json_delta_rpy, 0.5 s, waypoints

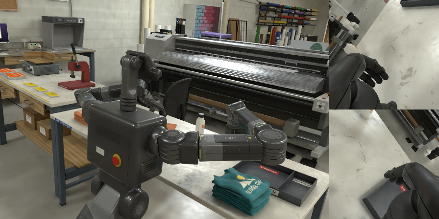R 486 -195 208, -1 0 -100, 90 44 -1, 96, tips 15 -12 123, 21 105 124, 4 106 126, -13 107 121, -28 104 102. L 432 231 204, 1 0 -100, -88 48 0, 42, tips 15 -18 124, 21 -75 125, 4 -76 125, -13 -75 122, -28 -78 109. Base. Camera -700 -800 778, 72 62 -31, 67 -74 6

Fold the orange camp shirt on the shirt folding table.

{"right": {"position": {"x": -0.4, "y": 1.3, "z": 0.4}, "rotation": {"roll": -0.1, "pitch": 0.0, "yaw": 0.0}, "thumb": {"thumb_x": -0.1, "thumb_y": 0.3, "thumb_z": 0.0}, "index": {"index_x": 0.1, "index_y": 1.5, "index_z": -0.3}, "middle": {"middle_x": 0.0, "middle_y": 0.2, "middle_z": 0.0}, "ring": {"ring_x": 0.0, "ring_y": 0.2, "ring_z": -0.1}, "little": {"little_x": 0.1, "little_y": 0.2, "little_z": 0.1}}, "left": {"position": {"x": -0.4, "y": 1.2, "z": -0.1}, "thumb": {"thumb_x": -0.1, "thumb_y": -0.1, "thumb_z": 0.0}, "index": {"index_x": 0.5, "index_y": -0.6, "index_z": 0.3}, "middle": {"middle_x": 0.0, "middle_y": -0.9, "middle_z": 0.7}, "ring": {"ring_x": -0.4, "ring_y": -0.2, "ring_z": 0.2}, "little": {"little_x": 0.1, "little_y": -0.1, "little_z": 0.0}}, "base": {"forward": 26.5, "left": 151.6, "turn_left": 0.1}}
